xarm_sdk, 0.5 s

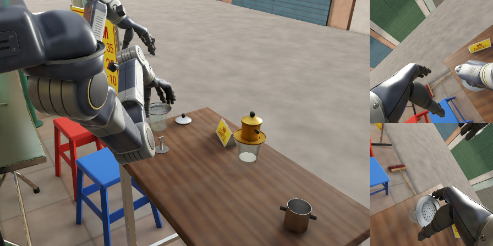R 524 138 912, 4 -11 -99, 94 33 0, 96, tips 15 -13 123, 21 106 124, 4 105 126, -12 107 122, -27 100 104. L 538 252 1073, 0 0 -100, -99 17 0, 96, tips 15 12 123, 21 -106 124, 4 -106 125, -13 -107 122, -28 -104 102. Base. Camera -131 -725 1437, 59 65 -48, 74 -67 0
right.set_servo_cartesian([524.0, 137.7, 911.5, 180.0, 6.7, 109.2])
right.set_gripper_position(850)
right.move_thumb(15.0, -12.9, 122.8)
right.move_index(21.1, 106.2, 124.0)
right.move_middle(4.5, 105.5, 125.7)
right.move_ring(-12.0, 107.0, 121.8)
right.move_little(-27.3, 100.2, 104.4)
left.set_servo_cartesian([537.7, 252.4, 1073.4, 179.8, 0.0, -99.9])
left.set_gripper_position(850)
left.move_thumb(15.0, 12.0, 123.1)
left.move_index(21.1, -105.7, 124.2)
left.move_middle(4.0, -106.2, 125.3)
left.move_ring(-12.6, -106.9, 121.5)
left.move_little(-28.1, -104.4, 102.2)
base.move(0.0, 0.0, 0.0)

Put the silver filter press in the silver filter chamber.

right.set_servo_cartesian([522.4, 137.7, 933.3, 180.0, 6.7, 109.2])
right.set_gripper_position(849)
right.move_thumb(15.0, -11.9, 122.8)
right.move_index(21.1, 107.1, 123.6)
right.move_middle(4.5, 106.1, 124.9)
right.move_ring(-13.0, 107.1, 121.8)
right.move_little(-28.4, 103.8, 102.2)
left.set_servo_cartesian([537.8, 252.4, 1073.3, 179.7, 0.0, -99.9])
base.move(0.1, 0.0, 0.0)
